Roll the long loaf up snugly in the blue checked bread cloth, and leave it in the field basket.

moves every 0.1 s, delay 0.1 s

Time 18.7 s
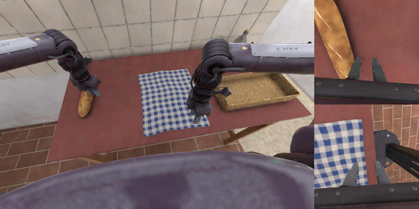C559 R538625309503598479512479403036e603539300 L414632347499600500598501481024e387535283

hold
L501499499500500500497
hold
L500500499500500500497
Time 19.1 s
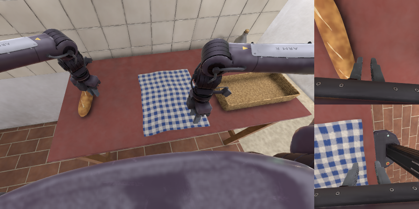C559 R538625309503598479512479403036e603539300 L414632347499600500598501481018e387535283

hold
L500499498500500500497
hold
L500499499500500500497
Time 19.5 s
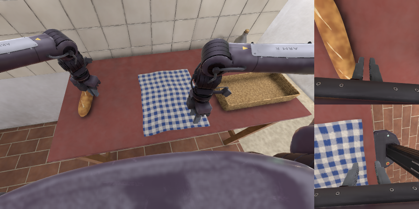C559 R538625309503598479512479403036e603539300 L414632347499600500598500481012e387535283

hold
L501500499500500500497
hold
L499499499501499500540
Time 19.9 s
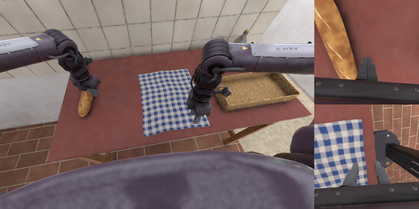C559 R538625309503598479512479403036e603539300 L414632347500600500598500481000e387535284

L495498501501497500540
L489497503500495500540
L480496506500491500540
L473495509500488500540
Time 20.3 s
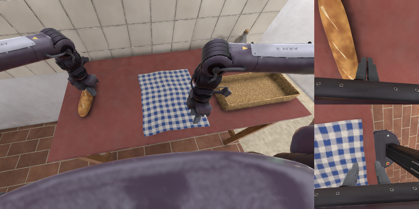C559 R538625309503598479512479403036e603539300 L410632349500600500599501487010e387535283

L470495510500487500540
L473495509500488500540
L481496506500492500538
L489497503500495500500
